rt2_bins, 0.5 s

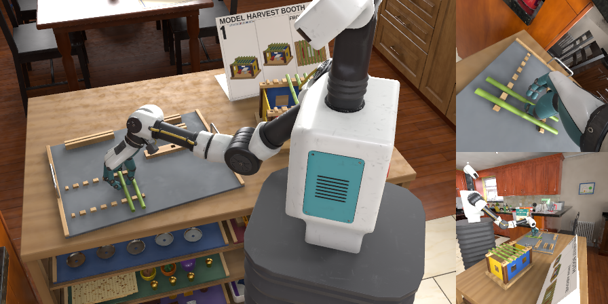R 603 -208 30, 0 0 -100, 78 63 1, 16, tips 15 31 124, 24 62 125, 6 62 125, -10 41 65, -22 39 59. Base. Camera -44 769 1076, 24 -73 -64, -96 -29 -2

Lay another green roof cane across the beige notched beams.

0 127 127 123 128 128 128 214 128 128 128 128 128 128 128 128 128 128 127 129 128 128 128 128 128 128
